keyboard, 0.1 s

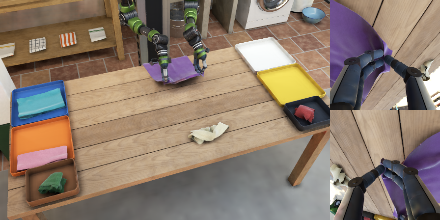R -1 1269 1398, 10 95 -29, -12 30 95, 0, tips 0 -9 146, 12 4 148, -12 4 147. L 219 1268 1471, 10 96 -27, 63 -27 -72, 0, tips 0 7 145, 12 -12 146, -12 -10 147. Base. Camera 1393, 0 74 67, 100 0 0

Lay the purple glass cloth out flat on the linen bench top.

R> d2 f8 s6 i1 q1 j1 L> d2 f8 s6 i1 q1 j1 x1
